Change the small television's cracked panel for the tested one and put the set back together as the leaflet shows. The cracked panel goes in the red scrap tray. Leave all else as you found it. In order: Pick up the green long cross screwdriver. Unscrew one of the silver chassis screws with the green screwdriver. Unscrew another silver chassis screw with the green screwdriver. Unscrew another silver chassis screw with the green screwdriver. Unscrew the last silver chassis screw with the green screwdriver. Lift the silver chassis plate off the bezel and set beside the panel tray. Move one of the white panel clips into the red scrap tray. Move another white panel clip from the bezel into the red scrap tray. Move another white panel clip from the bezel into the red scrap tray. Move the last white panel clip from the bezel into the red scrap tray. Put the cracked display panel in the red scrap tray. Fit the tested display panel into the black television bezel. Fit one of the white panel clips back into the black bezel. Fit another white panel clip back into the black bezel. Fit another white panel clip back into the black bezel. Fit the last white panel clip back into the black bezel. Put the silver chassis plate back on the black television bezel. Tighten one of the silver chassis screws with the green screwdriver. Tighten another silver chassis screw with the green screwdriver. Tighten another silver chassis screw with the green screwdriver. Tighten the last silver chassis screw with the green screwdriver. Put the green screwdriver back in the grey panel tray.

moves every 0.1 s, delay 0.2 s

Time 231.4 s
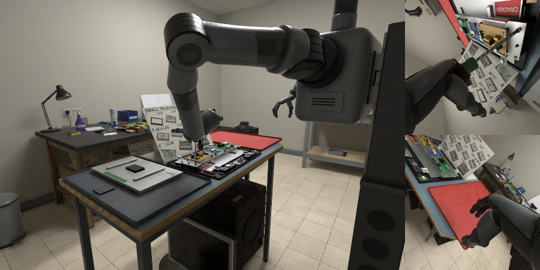C512 R625543594499600499402499522063t516507623i527586625m506586625r484586621e692471521 L475544487416518551446483418029t516506623i524460568m506461565r487460559e489473376

L497501494500484501500
L496502493500481500500
L496503492500481500500
L497503491500481501500
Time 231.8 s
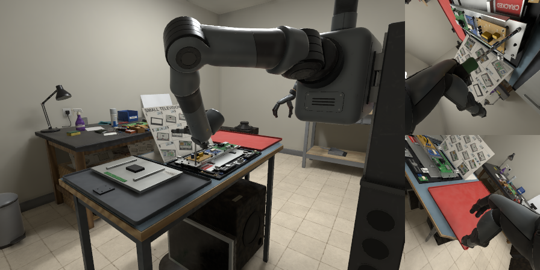C512 R625543594499600499402499522063t516507623i527586625m506586625r484586621e692471521 L474544485409518538459483410029t516506623i524460568m506461565r487460559e489475378

L498502491500480501500
L499503491500480501500e497512521
L499503491500480501500e498513522
Re501500499 L500503491500480501500e498514522
